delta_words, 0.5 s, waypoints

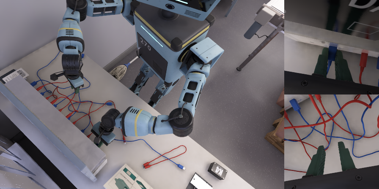R -230 854 495, -7 99 -7, -64 1 77, 27. L -89 949 228, -31 87 -38, -77 0 63, 15. Base. Camera 1008, 13 86 50, 99 -15 0

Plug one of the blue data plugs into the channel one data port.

R left 15 down 5 away 30 tipnear 4 cw 15 tipleft 6 L right 2 tipaway 0 open 15 B500500500
